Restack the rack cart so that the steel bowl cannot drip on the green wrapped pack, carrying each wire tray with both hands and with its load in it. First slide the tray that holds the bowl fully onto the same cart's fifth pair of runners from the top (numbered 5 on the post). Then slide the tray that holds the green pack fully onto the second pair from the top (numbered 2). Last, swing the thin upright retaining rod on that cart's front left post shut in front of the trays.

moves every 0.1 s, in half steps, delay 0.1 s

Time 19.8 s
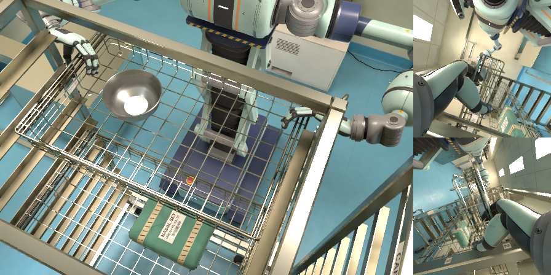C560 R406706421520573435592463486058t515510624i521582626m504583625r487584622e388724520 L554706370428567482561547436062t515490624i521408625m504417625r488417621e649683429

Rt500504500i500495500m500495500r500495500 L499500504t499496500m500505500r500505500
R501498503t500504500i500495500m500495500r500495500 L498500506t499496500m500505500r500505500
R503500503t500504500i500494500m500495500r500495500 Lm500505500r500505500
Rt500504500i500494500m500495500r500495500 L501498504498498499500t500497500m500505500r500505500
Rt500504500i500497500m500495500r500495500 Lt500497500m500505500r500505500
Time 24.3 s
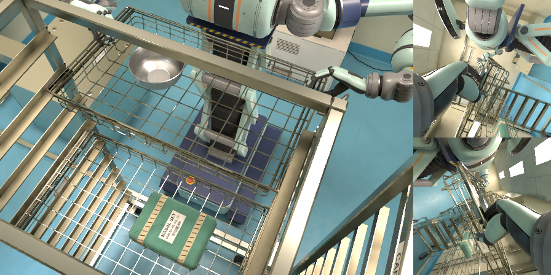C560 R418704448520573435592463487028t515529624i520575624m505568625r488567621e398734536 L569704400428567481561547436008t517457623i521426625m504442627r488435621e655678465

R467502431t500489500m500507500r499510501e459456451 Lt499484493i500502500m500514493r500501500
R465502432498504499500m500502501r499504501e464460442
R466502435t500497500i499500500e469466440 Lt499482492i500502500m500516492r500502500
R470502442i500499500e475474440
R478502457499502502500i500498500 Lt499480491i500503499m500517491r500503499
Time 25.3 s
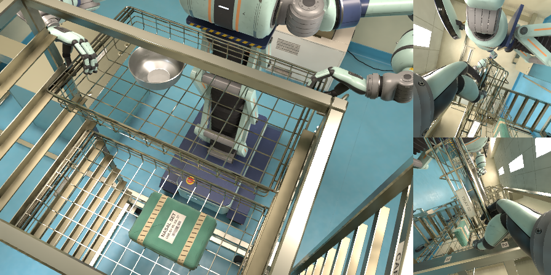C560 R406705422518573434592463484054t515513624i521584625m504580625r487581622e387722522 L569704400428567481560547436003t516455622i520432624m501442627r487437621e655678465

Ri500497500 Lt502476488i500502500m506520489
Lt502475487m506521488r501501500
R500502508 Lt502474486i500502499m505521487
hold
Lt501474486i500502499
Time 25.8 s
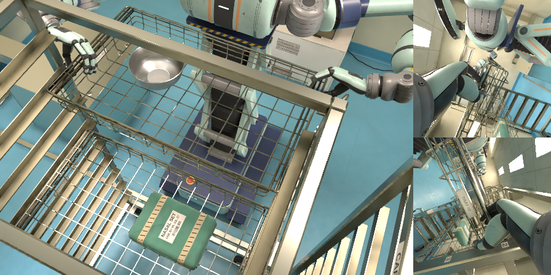C560 R406705422518573434592463484052t515513624i521581625m504580625r487581622e387722522 L569704400428567482560547435001t515455622i520435624m502442627r487437622e655678465

hold
L501496504t500473485i500502500m500522487r500502499
Rt500501500i500498500m500498500r500498500 Lt500472484i500503499m500523486r500503499
R501500504t500505500i500495500m500495500r500495500
R501502503i500495500m500495500r500495500 Lt500471483i500504499m501524485r501504498
R504504501t500505500i500495500m500495500r500495500
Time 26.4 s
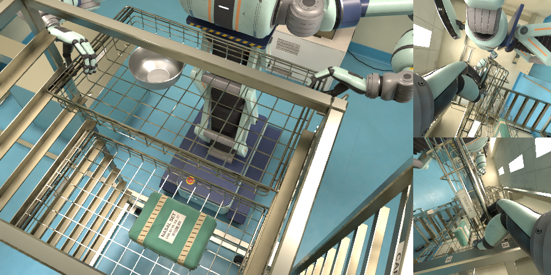C560 R406705422518573434592463484051t515513624i521580625m504579625r487580622e387722522 L569704400428567481560547436000t517454622i520437623m504442627r487437622e655678465

Rt500504500i500495500m500495500r500495500 Lt500470482m501525484
R503502503t500504500i500495500m500495500r500495500 Lr500507498
R503502503t500504500i501500500m500495500r500495500
R504504501t500504500i500502500m500495500r500495500 Lt500471483
Rt500504500i500502500m500495500r500495500 Lr501504499
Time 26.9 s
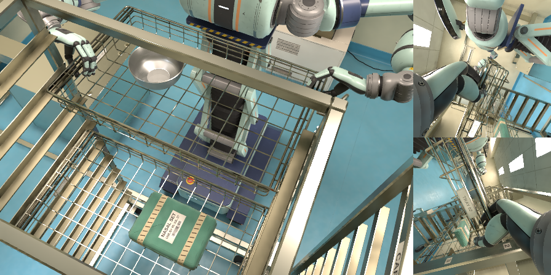C560 R406706421518573434592463484036t515521624i521572625m504571625r487572622e387722522 L569704400428567481560547436000t517454622i520437623m505442627r488437621e655678465

R501502503t500504500m500495500r500495500
R501500504t500505500m500495500r500495500
Rt500505500m500495500r500495500
Rt500505500m500495500r500495500
Rt500505500m500495500r500494500 Lt499472484m501526483
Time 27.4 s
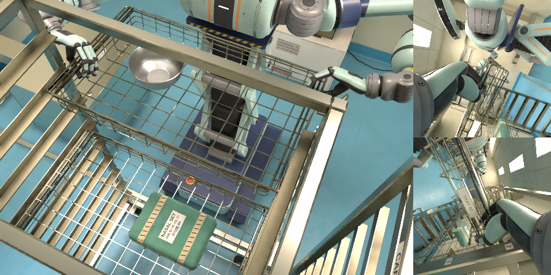C560 R407706421518573434592463485025t515528624i521574625m504562625r487563622e387722522 L569704400428567481560547436000t517454622i520437623m505442627r488437622e655678465

Rt500504500m500495500r500494500
Rt500505500m500495500r500494500
Rt500505500m500495500r500494500
Rt500505500m500495500r500495500
Rt500507498i500496500m500498499r500504499
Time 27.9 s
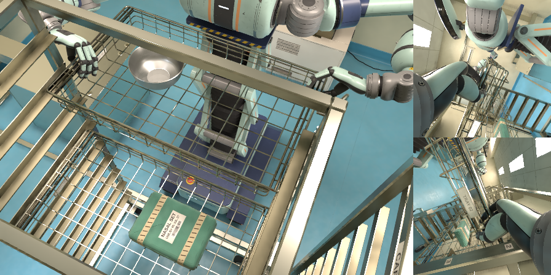C560 R407706421518573434592463484015t515534625i521574625m504555626r487555622e387722522 L569704400428567481560547436000t516454622i520437623m503442627r488437621e655678465

R500496506t502524490i499486497m500494496
R500492506t505537479i499477493m501490493
R502488507t506540476i499479493m501487493r501501500 L503492505
R506486508t505540476i500487496m501484491r501495498 L504490508t499473485m502527482r500504498
R510484509494498498500i500495499m501483490 L507494511497498501500
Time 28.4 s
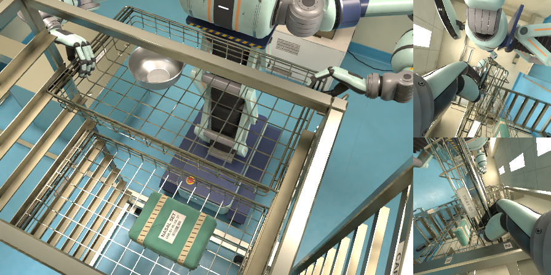C560 R407706421517574435592464483001t516539623i520558621m504553625r487558621e387722522 L569704400428567481560547436000t516454622i520437623m503442627r488437621e655678465

R509486511492496500500i500496500 L510500514495498503500
R509488511490496499500t505540475 L510504516495498503500r501506498
R509488511 L508504515496496501500
R507490511492496498500 L508504515496496501500
R507492511492496498500 L507504513497498501500
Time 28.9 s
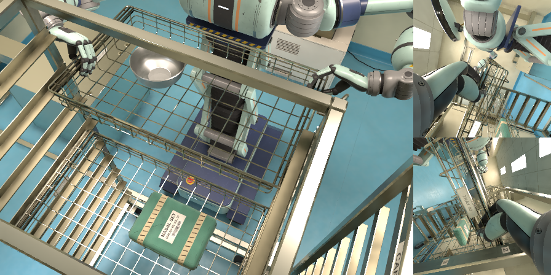C560 R408705421516572433593466485001t516540623i520558622m505553625r488556620e387722522 L570704402427565479560546435000t517454622i520437623m504442627r488437621e655678469

R508492509492496498500 L505502510497498501500
L506500508497498501500
R506492508
hold
Rt504539476m501483489
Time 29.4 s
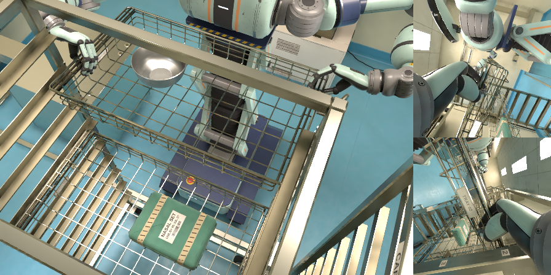C560 R408704421515571432593467486001t517540623i520558622m505553625r488556620e387722522 L571706403427564477560545434000t517454622i520437623m504442627r488437621e654678472

hold
hold
R503492509 L502498507
R505492512495496496500 L503498509499498502500
R506492514493496496500 L505500512499498504500
R505492516490496497500 L505500516497498503500
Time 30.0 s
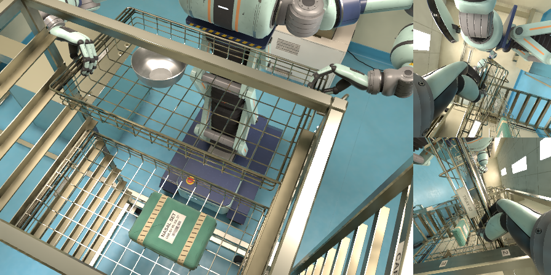C560 R408705421515571432593467486001t516540623i520558622m503553625r488556620e387722523 L571706404427564476560545434000t517454622i520437623m504442627r488437621e654678473

R507494517490496497500 L507502525497498503500
R507496519492494498500t504539476i501496499m502482489r500496498 L509502532497496503500
R505492523 L509504538499494502500
R505492523495492496500 L508504542499494502500
R504496522495492496500 L507502544501494503500e495504515
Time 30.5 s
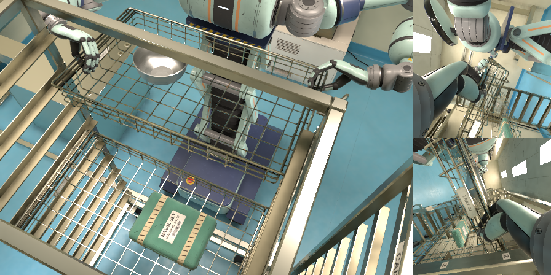C560 R409705423516569429594467489001t516540623i521559622m504553625r487556620e389724525 L572707409426561473561545434000t516454622i520437623m504442627r488437621e653679480

R504498520495492496500 L507502544501494504500
R505498518495492496500 L508504542
R503496518495492496500 L508506542501494504500
R502496513497492497500 L505506539501494503500
R501496511497492497500t503539476m501481487 L503508537501494503500
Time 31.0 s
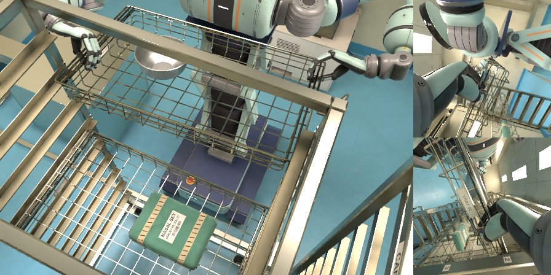C560 R410705427519568429594467494001t516540623i521559622m504553626r487556620e389725526 L573709419425559470562546437000t516454622i521437623m504442627r488437621e649679494

R500494508497490497500 L501510536503494503500
R501494504497490497500 L502512534503494505500
R503492499498492499500 L504510526503494505500
R506492494 L507510519503494503500
R507490490500494500500 L508510513503496503500
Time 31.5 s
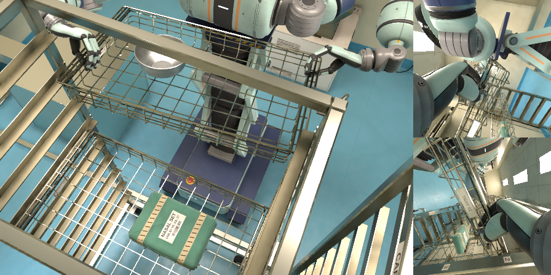C560 R410705426522568430595469499001t516540623i521559622m505553625r487556620e388724524 L573712426426558467564548440000t516455622i521437623m504442627r488437621e644678504

R509492486501492498500 L510510509503494503500t500472484i500502499m501527481e511488472
R509490484500492500500 L510510507503492503500e510474474
R509492484498492499500i500496499r501495498 L510510509503492503500e510468469
R510490488 L510508509503492503500e510474474
R509492490499494497500 L508508509503492503500e512484476
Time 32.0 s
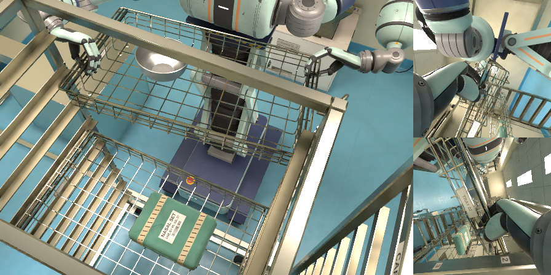C560 R411704421522571433596472502001t516540623i521559622m505552625r487556620e386721517 L574716428425557466564551443000t516454622i521437622m504442627r488437621e644674504

R508492496 L508504509e512492476
R506492500 L506500506501494503500
R505494504497496497500
L505496506
hold
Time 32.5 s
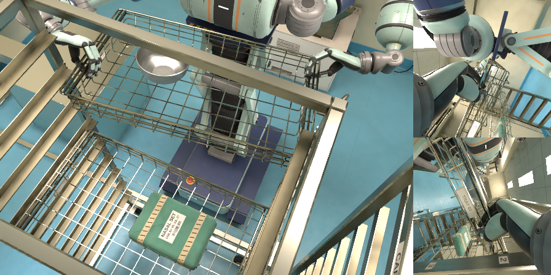C560 R412704418523572434596472503001t516539623i521559622m505553625r488556620e386721513 L575717428425556465565553445000t516454622i521437622m504442627r488437621e643671504

hold
R505498506t502539477i500497500m501480486 L505498504
R505502504 L505500504
R505510504497498495500 L506506502500496500500
R504518501498498493500i500495499 L506510502
R502524501498496493500 L503514503501498498500e519500460
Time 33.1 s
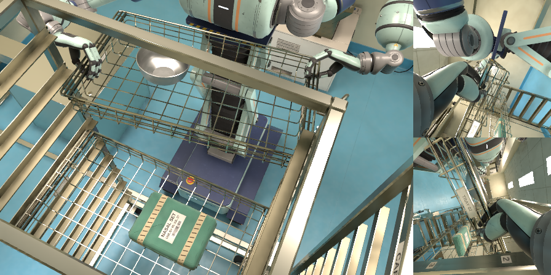C560 R412705417523572434596473504002t516540623i521561623m504552625r488556620e386721513 L575718428425557465565553445000t516454622i521437622m504442627r488437621e643671504

R499526502 L501516504501498498500e519492458
R498528506495498494500 L499516504e520490456
R499528510496498492500 L500514506501498498500e518492457
R503524518496498492500 L506508508501500498500e516494461
R509522524496500492500 L512504510499500497500
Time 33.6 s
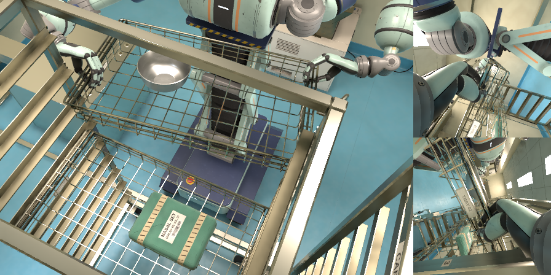C560 R412714416525571434595470504002t516540623i521561623m504552625r488556620e388725515 L575723428427558464567551446000t516454622i521437622m504442627r488437621e644668501

R512518529496500492500 L513498511499502497500
R511514531496500492500 L515496511499502497500
R512512529496500492500r501494497 L514496509501502498500
R511510524496500492500e513524498 L512496508501500498500
R509506519496498492500 L508496507501500498500t501472485i500502500r500507497
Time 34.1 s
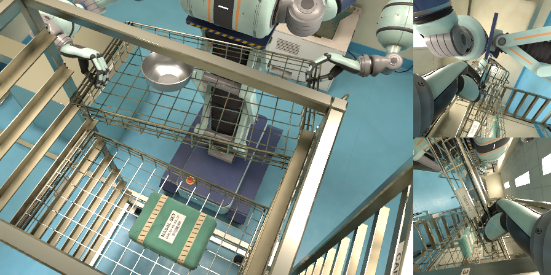C560 R414720421526570433594467503002t516540623i521561623m504552625r488556620e391729523 L577724429428560465568548444000t516454622i521437622m504442627r488437621e644666501

R506502514 L506496506
R503498509495498494500
hold
hold
Rm502479485
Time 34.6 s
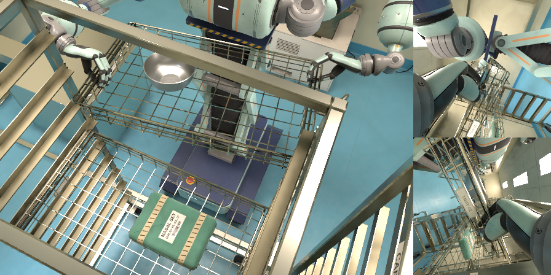C560 R415722423527569432594466502002t516539623i521561623m504552625r488556620e393731525 L578724430429561465568547444000t516455622i521437623m504442627r487437621e643666501

R501494509
R501500509e499510477 L503504503e515514473
R501514509e499522477 L503516503e515526473
R502530507e499540477 L503532503e515540473
R502542507e500552475 L503544505e515550473
R502546507e501556475 L503550505e515556473
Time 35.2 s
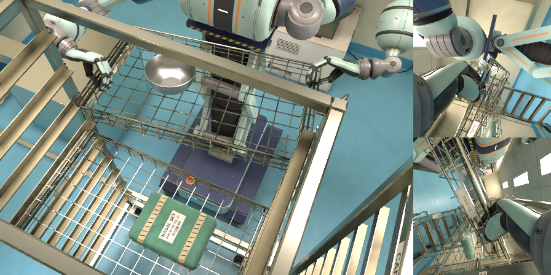C560 R415726423527569432594466502002t516539623i521561623m503552625r488556620e393734525 L578728429429561465568547444000t516455622i521437623m504442627r487437621e644669501

R502544507e501554477 L503546505e515554473
R502538507e500550475 L503540503e514550475
R501534509e500548475 L503538503e512548474
R501534509e500548475 L503538505e513548477
R502532507e499546477 L503536505e512546476
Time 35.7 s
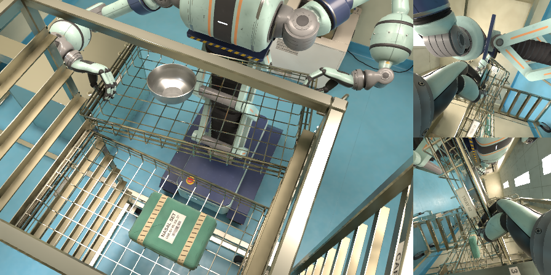C560 R415740423527569432594466502002t516539623i521561623m503552625r488556620e393747525 L579742429429561466568547444000t516455622i521437623m504442627r487437621e644682500

R502536507e499548477 L503538505e512546474
R502536507e499550477 L503540503e512548474
R502536507e500552475 L503538503e512550476
R500528506t502538477m502479484e498548474 L503530503e510548482
R500514506e496534474 L503516505e510534482
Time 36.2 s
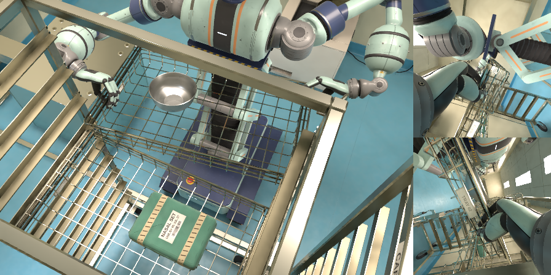C560 R415749423527569432594466502002t516539623i521561623m503552625r488556620e393758525 L579752430429561466568547444000t516455622i521437623m504442627r487437621e644693500

Re499520477
L503498505
hold
Lt502472484r501508497
hold
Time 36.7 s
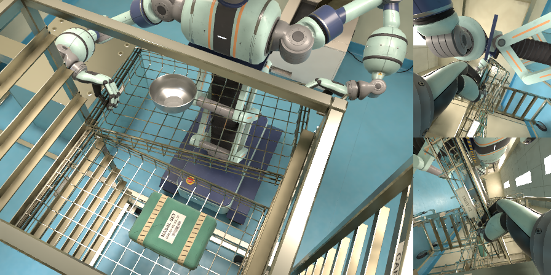C560 R415752423527569432594466502002t516539623i521561623m504552625r488556620e392761525 L578754430429561465568547444000t516454622i521437623m504442627r487437621e644696501

R500496508 L501498503
R496498511 L499500502
R493498515497500495500 L494502498501500503500
R488500519 L489506495501502503500
R487500523495502496500m501478484 L486506491501502503500
R487498527495504496500 L488502490501504503500
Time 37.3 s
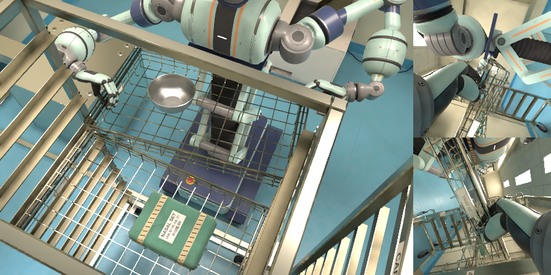C560 R413752425526569432594465501002t516539623i521561623m504552625r488556620e393761526 L577755428428561467567547443000t516454622i521437623m504442627r488437621e645697498

R492494531497504495500 L493496489501504503500
R502492528497504495500 L502494486499504502500
R509492526497504497500 L510494482499506502500
R512492523497504497500 L511492478499506502500
R512490523497504495500 L511492478502504501500
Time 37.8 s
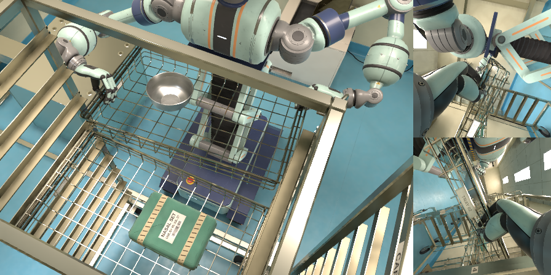C560 R411752429523568431594465496002t516539623i521561623m505552625r488556620e395762533 L575755425426561470564548440000t516454622i521437623m504442627r488437621e649699491

R512490523497504495500 L510492480502504501500
R513492525495504494500 L511494485501504503500
R514492528495504496500 L512494489499504502500
R515492526m501478483 L513496493499502502500
R511492518497500497500 L511496497
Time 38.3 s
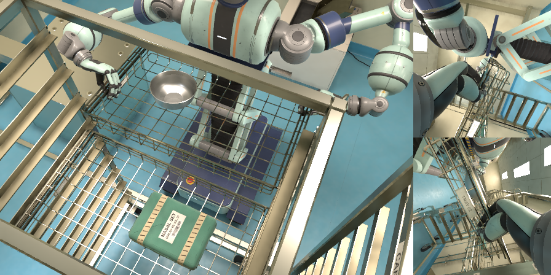C560 R414752434518568429593465490002t516539623i521561623m505552625r488556620e399764539 L577754419425561475560548436000t516454622i521437623m504442627r488437621e651700483

R507494513 L506496500501500503500
hold
L503498503
hold
hold
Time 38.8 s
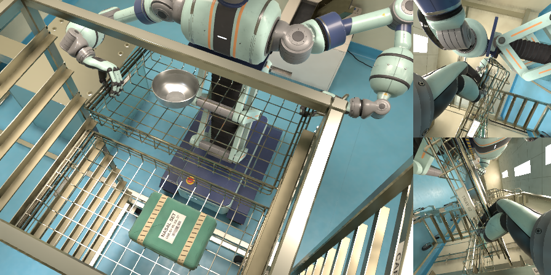C560 R416751436517569429593465489002t516539623i521561623m504552625r488556620e400764541 L578754418424560476558548435000t516454622i521437623m504442627r488437621e652701482

R502498507e493504483 L505500506e508514475
R502508507e493514483 L503510505e507524477
R502526507e493530483 L503526503e508538475
R502540507e495544484 L503542503e506548473
R502548507e495548484 L503550503e507552471
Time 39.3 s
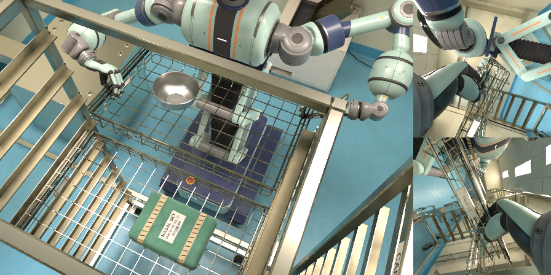C560 R416756436517569429593465489002t516539623i521561623m504552625r488556620e400767541 L578758418424560476558548435000t516454622i521437623m504442627r488437621e652704482

R502544507e493546483 L503546503e506552473
R502542507t502538478r501493496e493546483 L503544503e506552475
R502536507e491544481 L503538503e505552476
R502534507e491544481 L503538505e505550476
R500530506e489542482 L503534505e504550480
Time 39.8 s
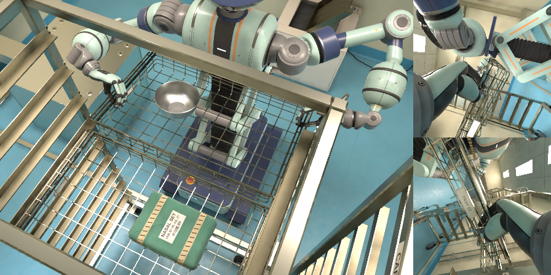C560 R416769436517569429593465489002t516539623i521561623m504552625r489555620e401779541 L578771418424560476558548435000t516454622i521437623m504442627r488437621e652716481

R500522506e487534481 L503524503e503544482
Re489520482 L503508503e505528478
Le505510478
hold
R502496507
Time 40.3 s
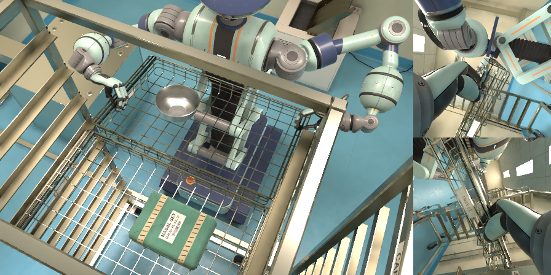C560 R416773436517569429593466489002t516539623i521561623m504552625r489556620e399786540 L578776418424560476558548434000t516454622i521437623m504442627r488437621e652723482

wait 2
L503498505
R501494504 L502498507
R499494502495496496500 L503498511502496501500
R499494502495494496500 L502498515
R497494501 L501498517499494502500
